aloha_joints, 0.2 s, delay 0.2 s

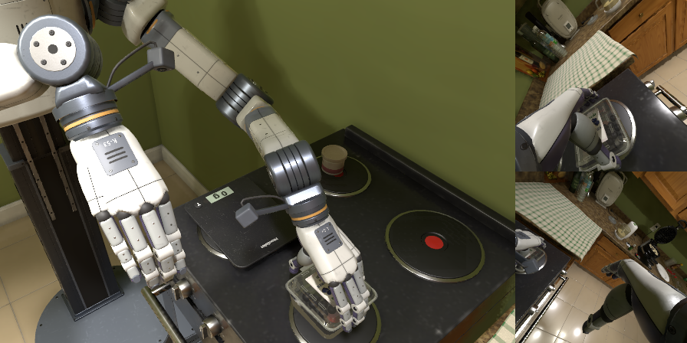R joints 95 16 -79 86 -121 89 -112, 624 6 297, 0 0 -100, 100 0 0, 96, tips 15 -12 123, 21 106 124, 4 106 125, -13 107 122, -28 104 102. L joints 48 27 -38 76 30 -70 26, 705 235 71, 0 0 -100, -100 0 0, 96, tips 15 20 119, 21 -112 121, 4 -111 123, -12 -110 120, -27 -96 106. Torso joints 804. Camera 991 -112 695, -62 47 -63, 60 80 0
[0.842, 0.478, -0.655, 1.322, 0.532, -1.230, 0.449, 1.00, 0.015, 0.020, 0.119, 0.021, -0.112, 0.121, 0.004, -0.111, 0.123, -0.012, -0.110, 0.120, -0.027, -0.096, 0.106, 1.653, 0.275, -1.387, 1.506, -2.110, 1.549, -1.956, 1.00, 0.015, -0.012, 0.123, 0.021, 0.106, 0.124, 0.004, 0.106, 0.125, -0.013, 0.107, 0.122, -0.028, 0.104, 0.102, 0.804]

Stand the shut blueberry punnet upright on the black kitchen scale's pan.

[0.843, 0.478, -0.655, 1.320, 0.532, -1.230, 0.448, 1.00, 0.015, 0.018, 0.120, 0.021, -0.105, 0.125, 0.004, -0.105, 0.125, -0.013, -0.105, 0.122, -0.027, -0.086, 0.109, 1.652, 0.275, -1.387, 1.505, -2.111, 1.548, -1.957, 1.00, 0.015, -0.012, 0.123, 0.021, 0.106, 0.124, 0.004, 0.106, 0.125, -0.013, 0.107, 0.122, -0.028, 0.104, 0.102, 0.804]
